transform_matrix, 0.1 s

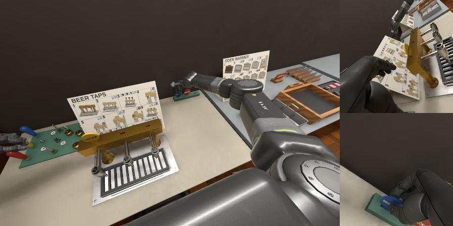R 680 -321 66, 6 0 -100, 100 1 6, 0, tips 15 38 124, 24 53 126, 6 53 125, -10 42 56, -22 42 51. L 346 399 273, 12 -32 -94, -32 88 -34, 96, tips 15 12 123, 21 -106 124, 4 -106 125, -13 -107 122, -28 -104 102. Base. Head -20 49. Camera 76 -26 627, 60 -23 -77, -34 -94 1
right matrix: -0.005 0.998 0.064 0.680 1.000 0.005 -0.004 -0.321 -0.004 0.063 -0.998 0.066; gripper: 0.000; thumb: 0.015 0.038 0.124; index: 0.024 0.053 0.126; middle: 0.006 0.053 0.125; ring: -0.010 0.042 0.056; little: -0.022 0.042 0.051
left matrix: -0.939 -0.322 0.117 0.346 -0.343 0.882 -0.323 0.399 0.001 -0.343 -0.939 0.273; gripper: 0.096; thumb: 0.015 0.012 0.123; index: 0.021 -0.106 0.124; middle: 0.004 -0.106 0.125; ring: -0.013 -0.107 0.122; little: -0.028 -0.104 0.102
base: 0.000 0.000 0.000
head: -0.350 0.852

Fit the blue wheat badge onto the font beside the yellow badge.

right matrix: -0.005 0.998 0.063 0.680 1.000 0.005 -0.004 -0.322 -0.005 0.063 -0.998 0.072; thumb: 0.017 0.054 0.118; index: 0.022 0.044 0.122; middle: 0.005 0.046 0.121; ring: -0.011 0.042 0.056; little: -0.021 0.041 0.051
left matrix: -0.939 -0.322 0.117 0.346 -0.343 0.882 -0.322 0.399 0.001 -0.343 -0.939 0.273
head: -0.350 0.850
